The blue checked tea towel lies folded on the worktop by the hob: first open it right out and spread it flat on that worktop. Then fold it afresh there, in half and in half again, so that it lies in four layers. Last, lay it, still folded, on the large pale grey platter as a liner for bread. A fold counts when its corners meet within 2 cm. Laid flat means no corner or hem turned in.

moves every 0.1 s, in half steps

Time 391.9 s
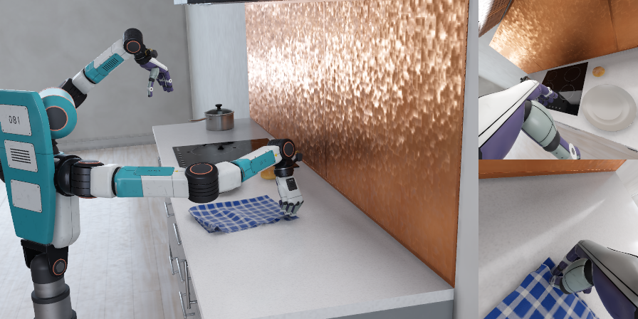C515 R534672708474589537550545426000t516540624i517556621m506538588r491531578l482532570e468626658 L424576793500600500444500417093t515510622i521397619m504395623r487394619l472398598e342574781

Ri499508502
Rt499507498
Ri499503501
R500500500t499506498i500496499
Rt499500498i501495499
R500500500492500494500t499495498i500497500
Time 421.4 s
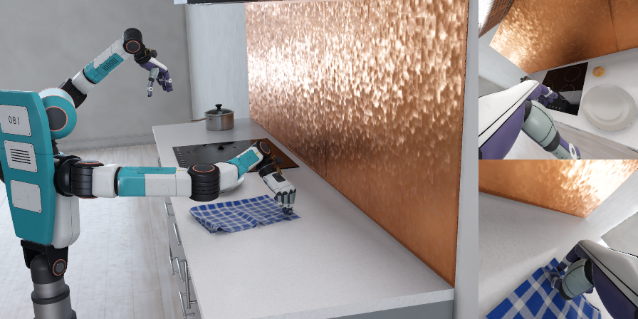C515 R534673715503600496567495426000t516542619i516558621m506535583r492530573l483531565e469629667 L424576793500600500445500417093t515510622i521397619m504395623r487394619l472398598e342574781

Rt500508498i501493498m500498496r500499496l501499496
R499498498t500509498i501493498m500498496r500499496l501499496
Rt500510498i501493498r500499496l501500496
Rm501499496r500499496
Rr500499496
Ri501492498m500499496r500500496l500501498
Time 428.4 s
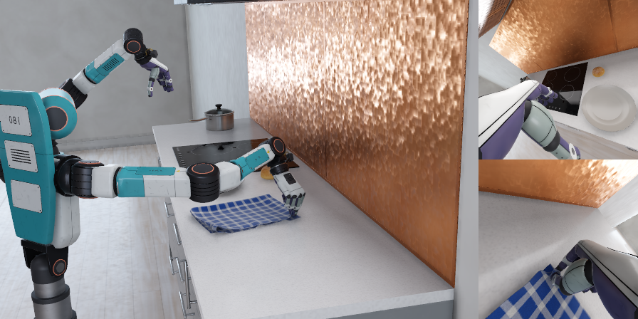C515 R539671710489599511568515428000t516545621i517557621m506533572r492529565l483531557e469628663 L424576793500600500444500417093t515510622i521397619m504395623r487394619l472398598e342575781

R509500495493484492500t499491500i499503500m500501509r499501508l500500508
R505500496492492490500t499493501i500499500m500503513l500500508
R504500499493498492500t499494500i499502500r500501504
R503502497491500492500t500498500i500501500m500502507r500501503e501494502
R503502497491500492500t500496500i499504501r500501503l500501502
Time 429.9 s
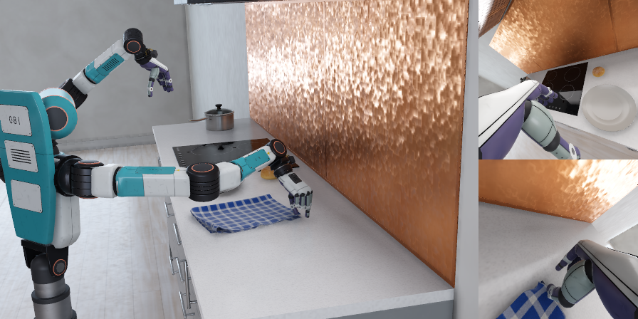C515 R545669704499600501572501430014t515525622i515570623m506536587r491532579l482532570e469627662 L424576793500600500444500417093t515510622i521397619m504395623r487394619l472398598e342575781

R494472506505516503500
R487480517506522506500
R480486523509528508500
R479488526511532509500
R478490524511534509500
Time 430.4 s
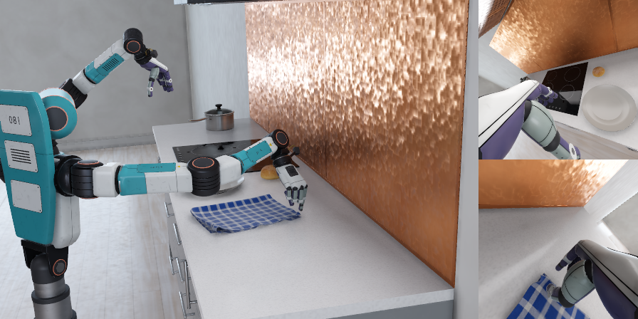C515 R541665709494599510552512415014t515525622i515570623m506536587r491532579l482532570e469625670 L424576793500600500444500417093t515510622i521397619m504395623r487394619l472398598e342575781

R484494516506524506500
R494496506
hold
R499498496
Rt500501500i500497500
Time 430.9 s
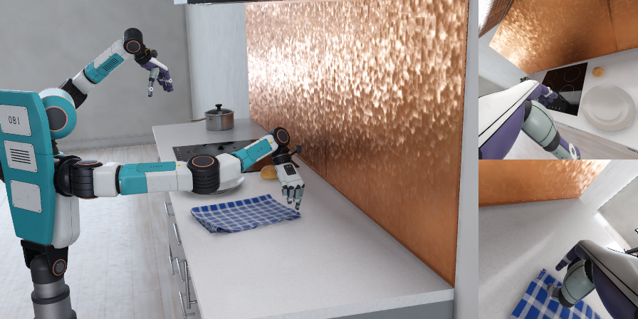C515 R539664710493599512545514412014t515525622i515570623m506536587r491532579l482532570e469625673 L424576793500600500444500417093t515510622i521397619m504395623r487394619l472398598e342575781

R499502503502500499500t500504500i501493499 L499500503
R494504502t500505500
R491506497502502499500t500505500
R491506497t500504500i500501500
R492506496501502502500
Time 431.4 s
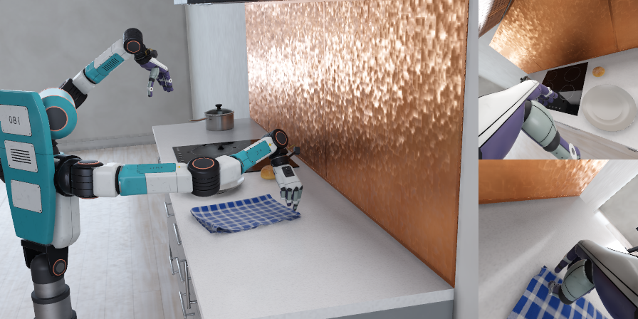C515 R538666711494599514544515412004t515531622i516564622m506536587r491532579l482532570e469626671 L424576793500600500444500417093t515510622i521397619m504395623r487394619l472398598e342575781

R492506494i499504501
R492508494503502501500t500505498i500499500m500500499r500499498
R492514496t500499500i500503500m500501500r500500499
R495522497t500499500i500499500
R500526500t500498501i500499500
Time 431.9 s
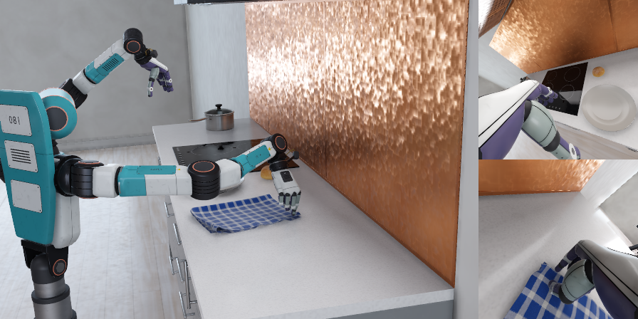C515 R536670710493599515543516411005t515532621i515567623m506537587r491532578l482532570e469628669 L424576793500600500444500417093t515510622i521397619m504395623r487394619l472398598e342575781

R500518500i500498500
Rt500503500i500498500m500499500
R499500498t501513496i501489498m500498497r500499496l501499498
Rt500499500i500499500m500499500r500500499l500500501
Rm500500501
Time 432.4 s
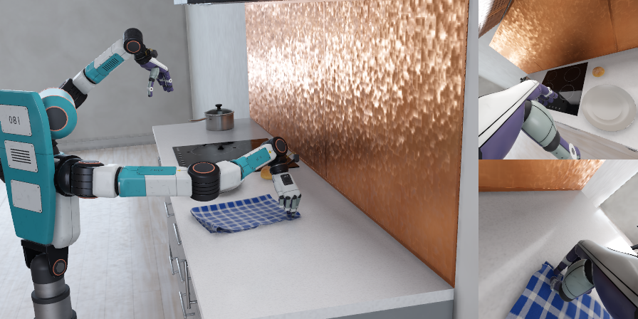C515 R536672710493599515543516411000t515536621i516561622m506536586r492531577l482532570e469629668 L424576793500600500444500417093t515510622i521397619m504395623r487394619l472398598e342575781

Rr500500501
hold
hold
R498502501
R497504499
R497502499
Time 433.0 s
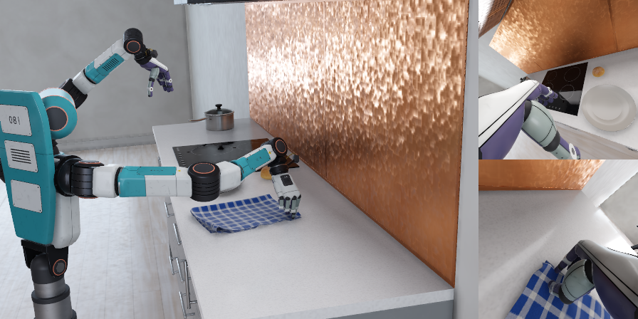C515 R536673710493599515543516411003t515531622i516564622m506536587r492532578l482532571e469629668 L424576793500600500444500417093t515510622i521397619m504395623r487394619l472398598e342575781

hold
hold
hold
R500502500
hold
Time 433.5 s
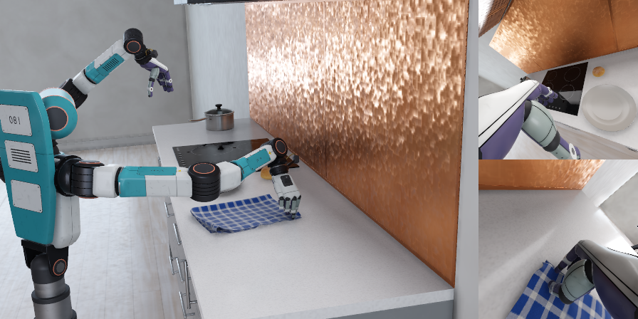C515 R536673710493599515543516411003t515531622i516564622m506536587r492532578l482532571e469629668 L424576793500600500445500417093t515510622i521397619m504395623r487394619l472398598e342575781

R496498501 L497498499
R494500506
R494502506
R496500506
R496500506 L499498498
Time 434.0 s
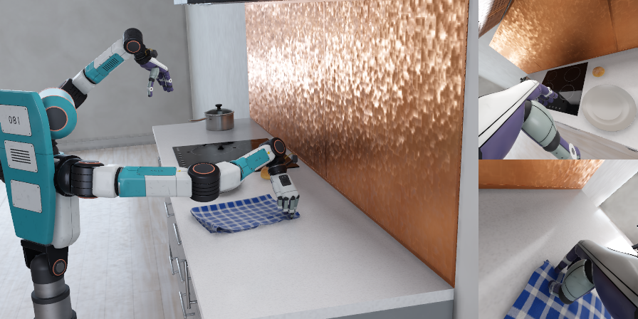C515 R535673711493599515543516411003t515531622i515564622m506536587r492532578l482532571e469629669 L424576793500600500444500417093t515510622i521397619m504395623r487394619l472398598e342575781

R494500508
R492500509
R492500509
R494500508i500499500
R494500508
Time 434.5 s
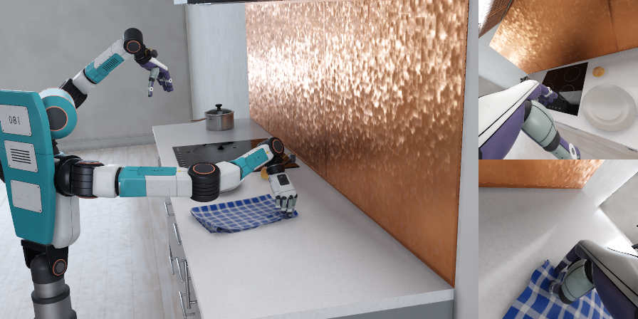C515 R534673713493599515543516411003t515531622i516564622m506536587r492532578l482532571e469630669 L424576793500600500444500417093t515510622i521397619m504395623r487394619l472398598e342575781

R494500508
R494500508
hold
hold
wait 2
R498502501497500499500t500497500i500503500
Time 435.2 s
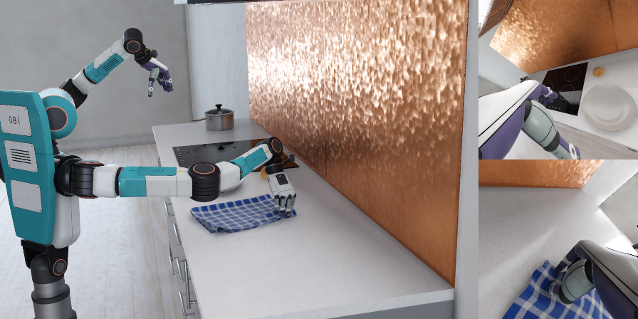C515 R533673715493599515543516411003t515531622i516563622m506536587r492532578l482532571e469630670 L424576793500600500444500417093t515510622i521397619m504395623r487394619l472398598e342575781

R499502503493498498500i499504500
R497500505493498498500t500497500i499505500
R497500505495500497500t500497500i499506501
R497502505495500497500t500495500i499509501
R496502506495500497500
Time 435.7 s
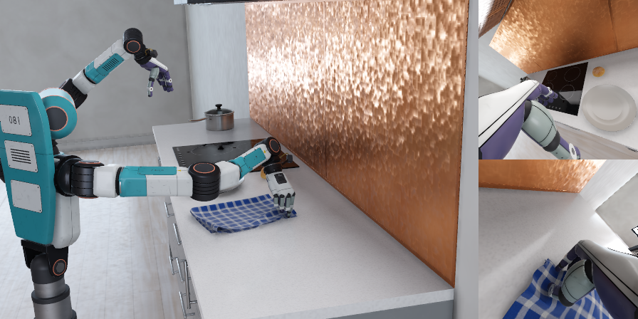C515 R532673716495599509544510411011t515527622i515569623m506536587r492532578l482532571e469630672 L424576793500600500444500417093t515510622i521397619m504395623r487394619l472398598e342575781

R496502506t500496500i500508500
R497502505497500499500t500494501i500508500
R497502505497500499500t500497501i500505500
R497502505497500499500t500496500i500506499
R497500503t501500500i501502500
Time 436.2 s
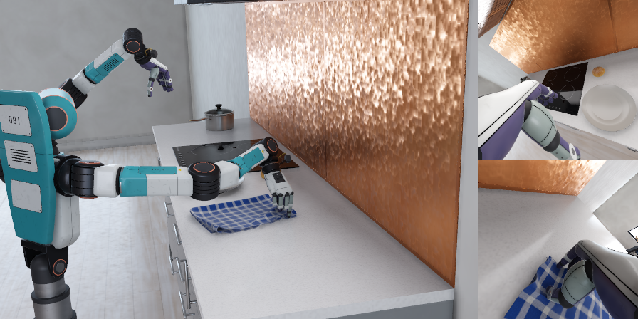C515 R532673717497600506545507411019t515522622i515576623m506536587r492532578l482532571e469630674 L424576793500600500444500417093t515510622i521397619m504395623r487394619l472398598e342575781

R497502503t501496500i501504500
R497502505497500499500t501495500i501503500
R496500506t500491499i500506499
R496502508t500491500
R496502508t500487500i500509499
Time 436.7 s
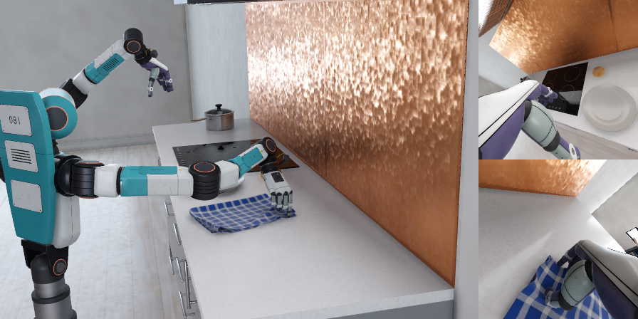C515 R531674719498600505545505411028t515516621i515583622m506536587r492532578l482532571e468630675 L424576794500600500444500417093t515510622i521397619m504395623r487394619l472398598e342575781

Ri500506500
R497500505t500489500i500507500
R497500509t500494500i500501500
R496502508t500493499i500503499
R497500505t500492499i500505499
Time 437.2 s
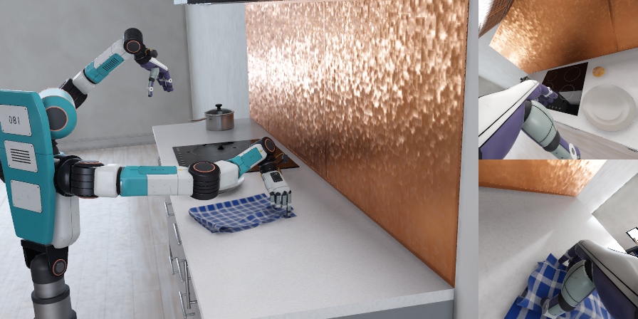C515 R530674720498600505545505411046t515502621i515591622m506536587r492532578l482532571e468631677 L424576793500600500444500417093t515510622i521397619m504395623r487394619l472398598e342575781

R497500505i500505499
R497502505t500501501i500501500
R497502503t500505501i500499500m500500499l501500500
R497498503t500504501i500499500
R495498504t500500501i500501500
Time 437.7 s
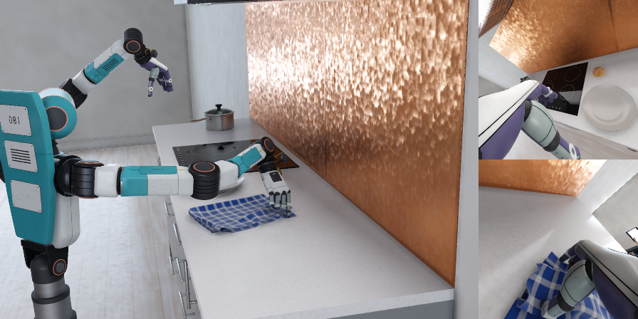C515 R529674722498600505545505411050t515500622i515595621m506536586r492531578l482532570e468631678 L424576793500600500444500417093t515510622i521397619m504395623r487394619l472398598e342575781

R496498506t499496500i500504499
R497496505t499493500i500505499m500500501
R497496503t500493499
R497498503t500496500
hold
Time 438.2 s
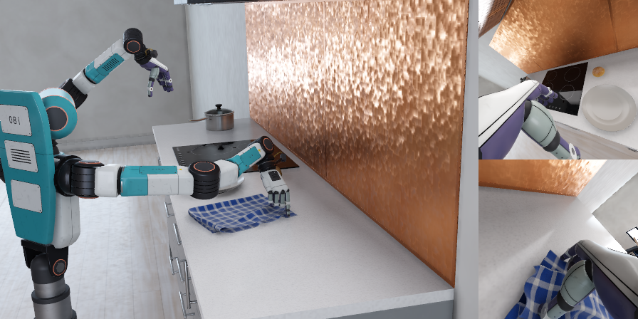C515 R529673723497600505545505411059t515494622i515600620m506536587r492531578l482532570e468631678 L424576793500600500444500417093t515510622i521397619m504395623r487394619l472398598e342575781

hold
Rt500501500
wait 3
R503494495495500497500
R505492490489500493500
R506494487489500493500
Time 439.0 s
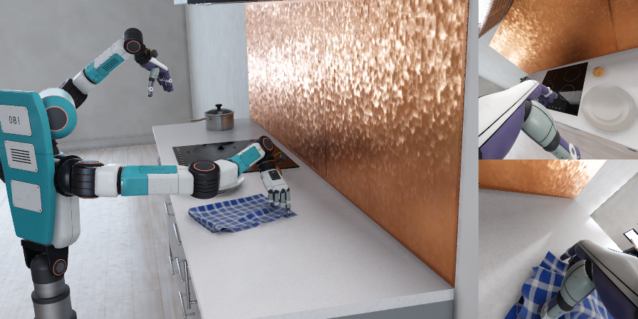C515 R529673722500600501545501411059t515494622i515600620m506536587r492531578l482532570e468630679 L424576793500600500444500417093t515510622i521397619m504395623r487394619l472398598e342575781

R506496487492500496500
R506498486
R506498486
R506500486
R506500486
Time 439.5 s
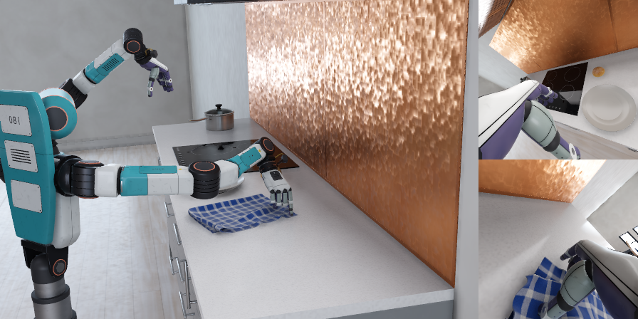C515 R531672719501600497545497411059t515494622i515600620m506536587r492531578l482532570e468630677 L424576793500600500444500417093t515510622i521397619m504395623r487394619l472398598e342575781

R506500486
R508498485
R508498485
R506498487
R506500487
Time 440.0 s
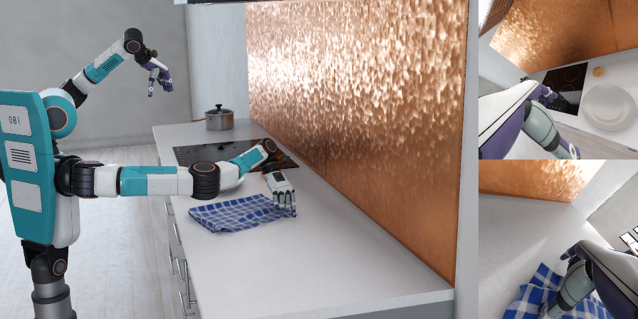C515 R533672714501600498545497411059t515494622i515600620m506536587r492531578l482532570e468630675 L424576793500600500444500417093t515510622i521397619m504395623r487394619l472398598e342575781

R506500486
hold
hold
hold
R500482500t500501500i500498501
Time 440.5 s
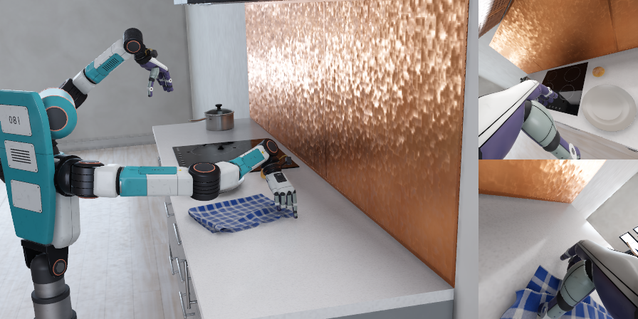C515 R534672713501600497545497411059t515494622i515600620m506536587r492531578l482532570e469630674 L424576793500600500444500417093t515510622i521397619m504395623r487394619l472398598e342575781

R500468500t500505500i500495501
R499472504500498500500t500508500i500492502
R501484508t500510500i500491502
R502494512497496499500t500511500i500493502
R501498515497496499500t500510500i500492501
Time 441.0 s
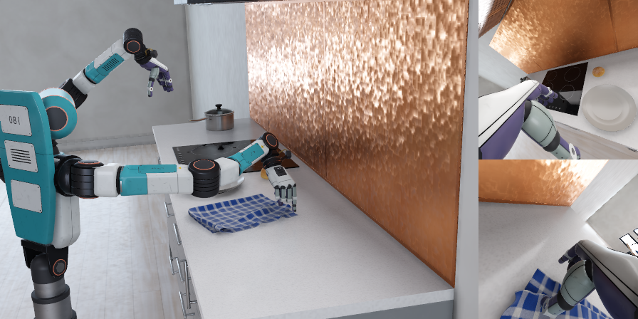C515 R534667714502600497546496411042t515505622i515589622m506536587r492531578l482532570e469628676 L424576793500600500444500417093t515510622i521397619m504395623r487394619l472398598e342575781

R501498515500496500500t500509500i500491501
R500498513500496500500t500506500i500490501
R502498512499496498500t500505500
R502498512499494498500t500505500i500498500
R500498513t500505500i500502500
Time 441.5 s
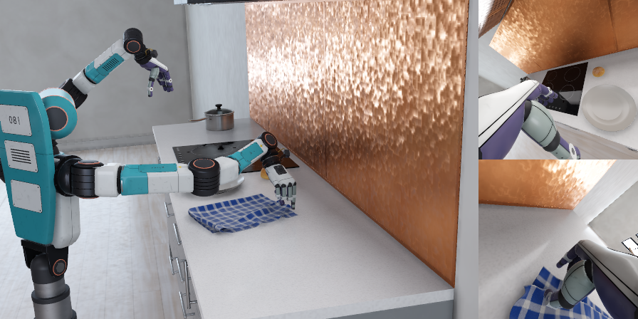C515 R535667718502600496550495414026t515516622i515578623m507536587r492531578l482532570e468628679 L424576793500600500444500417093t515510622i521397619m504395623r487394619l472398598e342575781

R501498515497496499500t500499500
R501498515497496499500t500500499
R500496513500496500500t500501500
R500498513500496500500t500502499m500500499
R501500510499496498500t501512498i501490500m500499497r500499497l501500498
